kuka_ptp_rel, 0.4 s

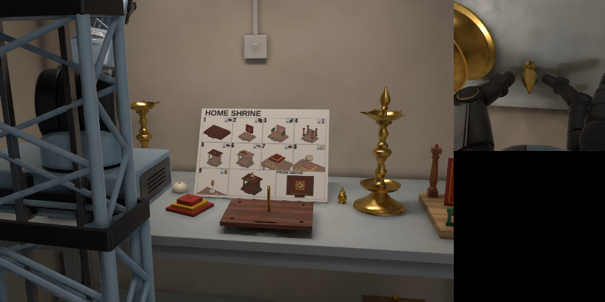R joints -19 60 14 72 -16 49 -60, 798 369 60, 0 0 -100, -10 99 0, 44, tips 0 -36 176, 30 122 159, 0 31 178, -30 122 160. Torso joints 555. Camera -702 -481 521, 93 26 -25, 26 -96 -2

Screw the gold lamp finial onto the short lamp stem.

GRIP(29.2)
SET_thumb({thumb_x 0.0, thumb_y 5.5, thumb_z 0.0})
SET_middle({middle_x 0.0, middle_y -5.9, middle_z 0.0})
